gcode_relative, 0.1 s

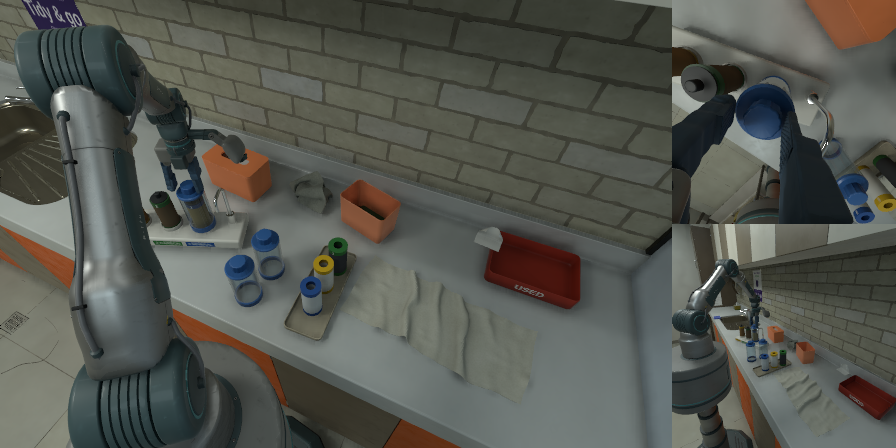R 464 442 209, 0 0 -100, 53 -85 0, 56. Base. Camera 49 -263 901, 56 33 -76, 53 -85 1

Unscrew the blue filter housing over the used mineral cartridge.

G91 G1 X-0.2 Y-0.6 Z0.1 A0.0 B0.0 C-1.5 S56.3
